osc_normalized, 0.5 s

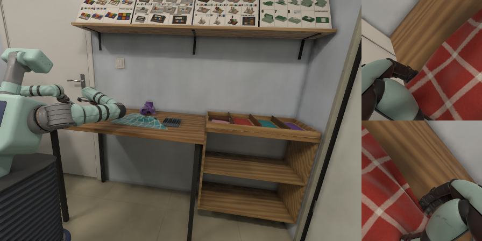R 649 -90 814, -1 -1 -100, 100 0 -1, 39, tips 13 12 105, 17 64 105, 4 63 105. L 645 121 813, 0 0 -100, -100 -1 0, 79, tips 13 6 105, 18 -86 105, 3 -85 105. Base. Camera -499 -850 1158, 95 13 -27, 15 -99 6

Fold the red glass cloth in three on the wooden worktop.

[0.000, 0.000, 0.000, 0.000, 0.000, 0.000, 0.05, 0.000, 0.000, 0.000, 0.000, 0.000, 0.000, 0.000, 0.000, 0.000, -0.022, 0.001, 0.003, 0.000, 0.000, 0.000, -1.00, 0.006, 0.027, -0.011, 0.000, -0.014, -0.007, 0.000, -0.029, -0.007, 0.000, 0.000, 0.000]
